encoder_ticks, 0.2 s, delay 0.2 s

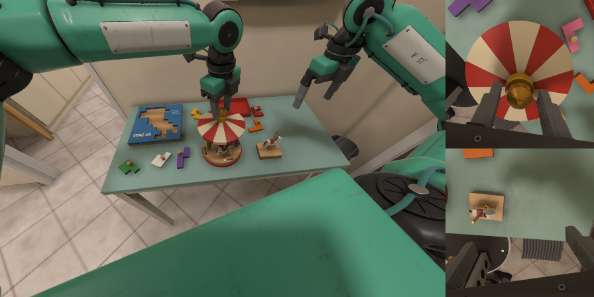R joints 67 84 -38 125 -74 115 -136, 385 -431 239, 0 0 -100, 0 -100 0, 110. L joints 112 -3 -94 88 112 -86 119, 468 -162 212, 0 0 -100, 49 -87 0, 44. Torso joints 515. Camera 123 -30 516, 55 -22 -81, -37 -93 0
2815,2999,1614,3472,1203,3358,501,110,3319,2017,979,3051,3318,1074,3399,44,515

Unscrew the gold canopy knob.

2815,2999,1614,3473,1203,3358,501,110,3253,2018,1049,3053,3248,1010,2787,44,515
